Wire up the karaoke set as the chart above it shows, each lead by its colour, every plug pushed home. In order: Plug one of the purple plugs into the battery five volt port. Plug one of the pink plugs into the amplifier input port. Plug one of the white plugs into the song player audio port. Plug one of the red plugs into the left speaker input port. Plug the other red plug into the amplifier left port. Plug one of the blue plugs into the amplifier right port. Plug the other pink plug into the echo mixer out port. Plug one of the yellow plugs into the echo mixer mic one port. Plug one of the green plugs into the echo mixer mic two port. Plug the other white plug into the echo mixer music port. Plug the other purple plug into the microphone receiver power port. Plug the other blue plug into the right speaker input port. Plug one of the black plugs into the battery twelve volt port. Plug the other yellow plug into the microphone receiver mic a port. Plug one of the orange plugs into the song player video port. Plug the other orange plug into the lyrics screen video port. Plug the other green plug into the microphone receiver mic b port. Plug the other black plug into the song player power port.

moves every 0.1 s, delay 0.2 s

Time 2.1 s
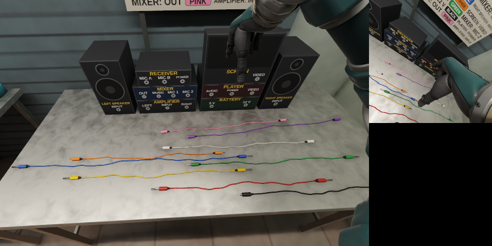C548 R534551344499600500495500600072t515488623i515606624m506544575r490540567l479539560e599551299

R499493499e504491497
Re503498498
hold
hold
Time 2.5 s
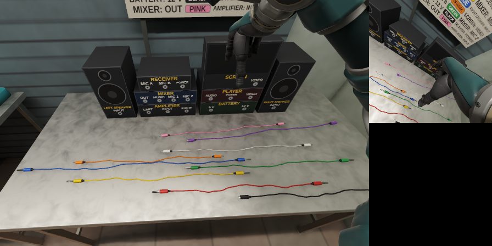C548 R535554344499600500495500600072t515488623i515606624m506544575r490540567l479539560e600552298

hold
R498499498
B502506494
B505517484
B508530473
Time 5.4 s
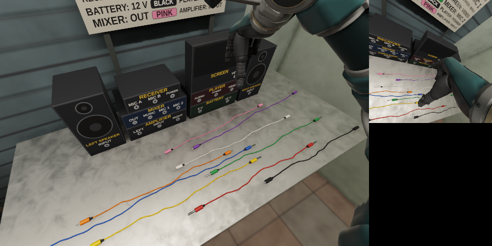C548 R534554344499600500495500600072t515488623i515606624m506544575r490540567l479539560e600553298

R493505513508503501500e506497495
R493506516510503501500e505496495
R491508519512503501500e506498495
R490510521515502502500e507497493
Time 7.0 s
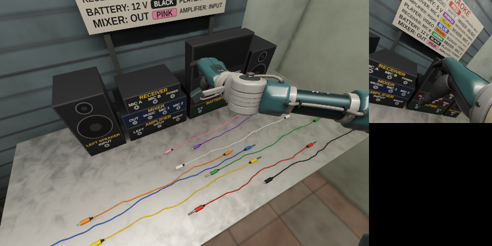C548 R512581367463577552477438575072t515488623i515606624m506544575r490540567l479539560e610549288

R504544492488485507500e505504495
R508548485485485503500e502505497
R512551481483487500500e501504498
R517550478481489498500
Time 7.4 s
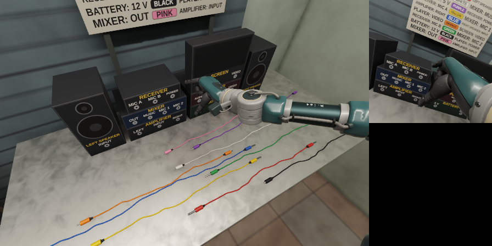C548 R512600364444577530467446578072t515488623i515606624m506544575r490540567l479539560e611551287

R521547476480490496500
R523544475481492494500e503502497
R523539476482494493500e503503497
R523534478484496493500
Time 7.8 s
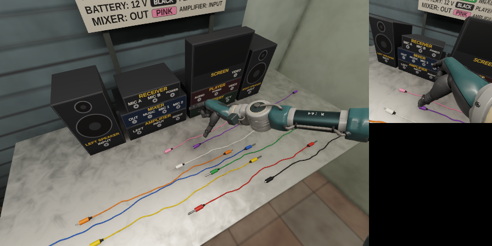C548 R520620354444583498453470583072t515488623i515606624m506544575r490540567l479539560e612550285

R520527481487497494500
R515520485490498495500
R510513489493498496500e501502499
R505506494496499498500
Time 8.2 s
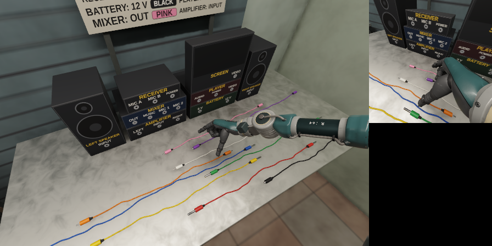C548 R530635344453585476446494584072t515488623i515606624m506544575r490540567l479539560e612552285

R502502497
hold
R499499499500500499500
hold
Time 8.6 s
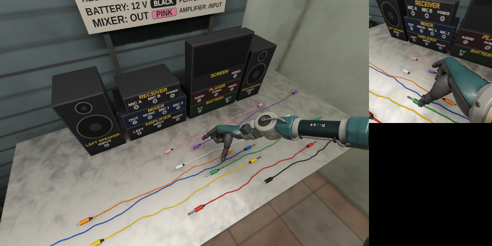C548 R532638342455584471445499584072t515488623i515606624m506544575r490540567l479539560e612552285

R497499501t500504501i500497501
R495501505t500509502i500491502
R493502509t500511501i500489501
R491503511t500512500i500488499
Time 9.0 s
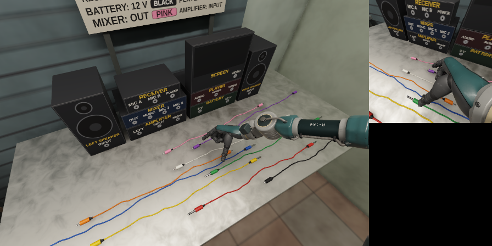C548 R532638343455585471445500584069t515490624i515604624m506544575r490540567l479539560e611552286

R490504513t500510495i500489492
R490505516t500510490i500488485
R490505519t501511483i501489484
R487506521t501509486i501490490
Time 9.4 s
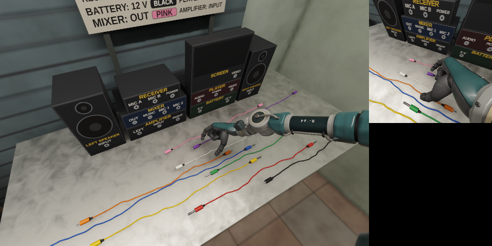C548 R528639348455585471445500584044t515506622i515585620m506544575r490540567l479539560e607554292

R485506522t500511492i501490497
R485507521t499504498i500498499r500500499
R487509518t500500499i500499500
R491512512t500503500i500498500
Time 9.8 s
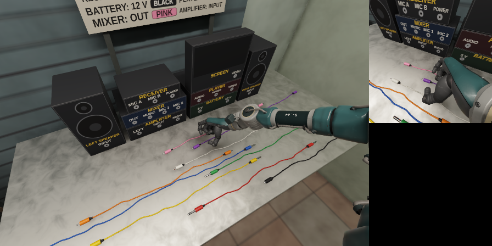C548 R523642358455585471445500584024t516519607i517572608m506544575r490540566l479539560e599558299

R495514507t501503500
R498513504
R498512503t501503500
R499510501t500506498i501494498m500500498r500500499l500501499
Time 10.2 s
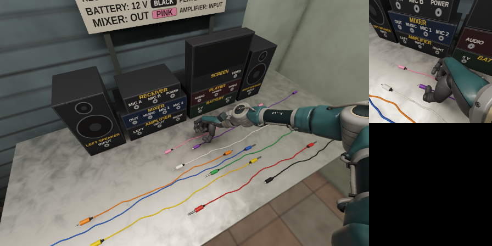C548 R520648363455585471445500584020t517522607i517570608m506544575r490540566l479539560e595564302

R499507499t500499500i500499500m500500499l500500499
Rt500499500i500501500m500500501r500500501l500501500
R499500499t500499501m500500501r500500501l500500501
hold
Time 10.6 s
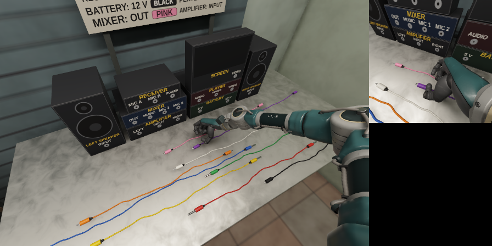C548 R520652364455585471445500584017t517524606i517567607m506544573r490540565l479539559e594566302

R499500499500500499500
hold
R499499499
hold
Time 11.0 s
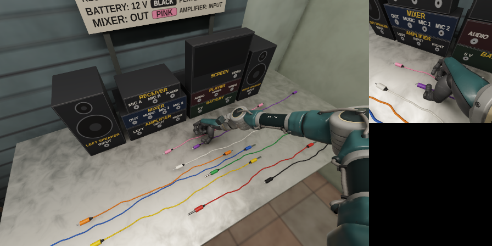C548 R520652364456585471445500584017t517524607i517569607m506544574r490540566l479539560e593566302

hold
R499498498
hold
hold
hold
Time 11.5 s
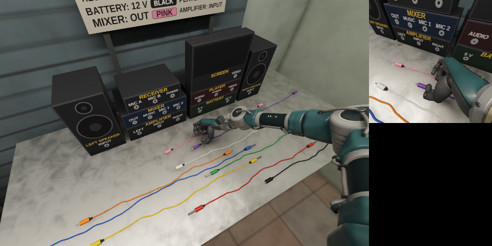C548 R520652364456585471445500584017t517524607i517569607m506544574r490540566l479539560e594566302

R499504495
R499510491500501500500
R498516489
R497518489501501500500
R495515492
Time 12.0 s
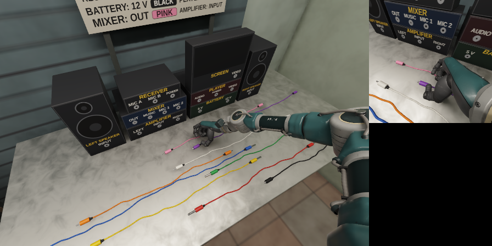C548 R520656361456585471446500584017t517524607i517569607m506544574r490540566l479539560e594568301

R495509495
R496504498
R498501498
hold
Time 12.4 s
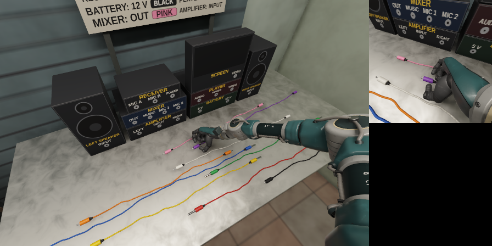C548 R518661359455585472446500584017t517524607i517569607m506544574r490540566l479539560e594571301

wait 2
R499501499
R500502499500500501500
R500503499
R500502499
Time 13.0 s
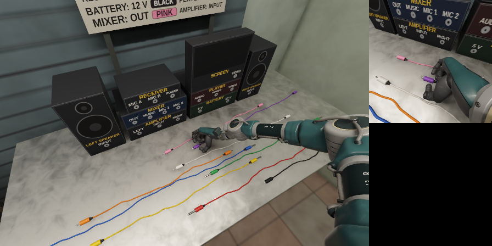C548 R518661359455585472446500584017t517524607i517569607m506544574r490540566l479539560e594572301

R499502499
R499503500
R499503499
R499499499
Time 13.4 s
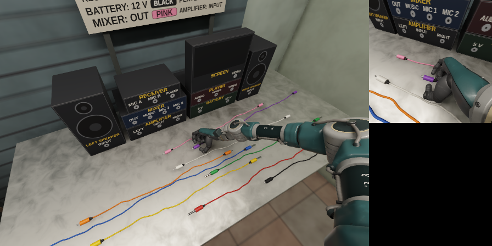C548 R518662359455585472447499584017t517524607i517569607m506544574r490540566l479539560e593574301

hold
hold
hold
hold
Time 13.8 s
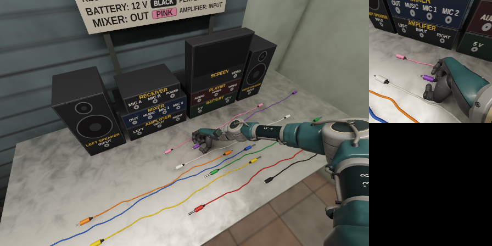C548 R518663359455585472446499584017t517524607i517569607m506544574r490540566l479539560e593574301

hold
Rt500501500
R500500499t500505500i500496501
hold
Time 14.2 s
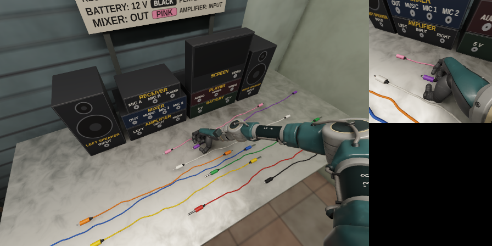C548 R518663359455585472446499584017t517524607i517569607m506544574r490540566l479539560e593574301

Ri500495500
Rt500502500i501495500
R499499499i501495500
Rt500502500i501495500
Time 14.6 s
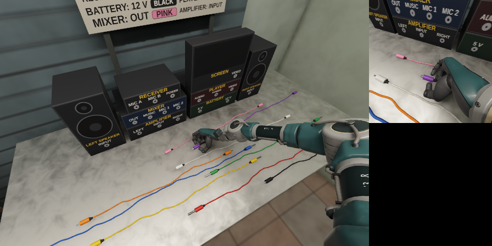C548 R519663359455585472447499584010t517529607i517565608m506544574r490540566l479539560e594574301

Rt500503500i500495500
Rt500503500i500495500
Rt500503500i500495500
Rt501503498i501496498l500500499
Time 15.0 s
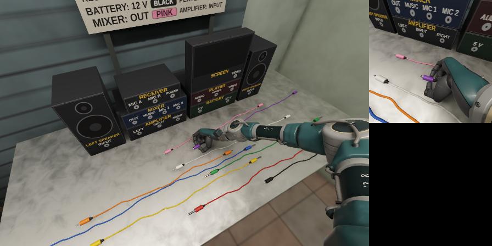C548 R519663359455585472447499584005t517532607i518559608m506544574r490540566l479539560e594574300

Rt501509495i502490494m500500497r500500497l500500497
Rt502515491i503485490l501500497
Rt502516492i503485491m500500497r500500497
Rm500500497r500500497l501501498
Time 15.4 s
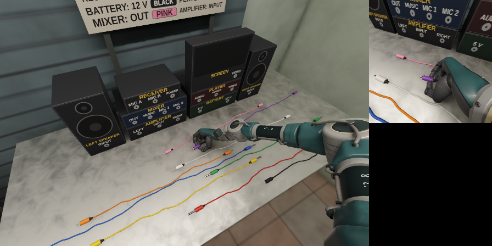C548 R519663359455585472446499584002t518533606i519557608m506544572r490540564l478539558e594574300

Rm500500497l501501498
Rm500500497r500500497l500500498
Rm500500497r500500497l500500498
hold
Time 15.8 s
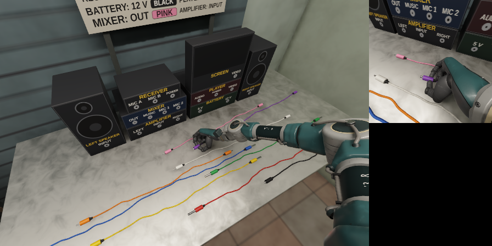C548 R519663359455585472447499584001t518534606i519557608m506544568r490540561l479540555e594574300

R499495499m500500497r500501497l500501498
R500489499
R500480499
R500472498m500501498r500501499l500501499
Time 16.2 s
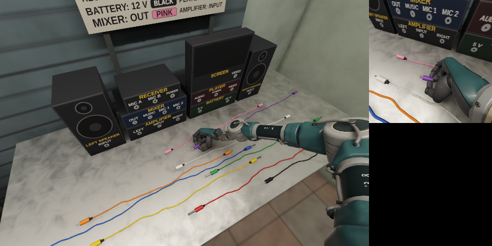C548 R519660359455585472446499584001t518534606i519557608m506544565r490541557l478541552e594572300

R500464499
R500459500499500499500
R500462500r499501499l500500499
R500470499
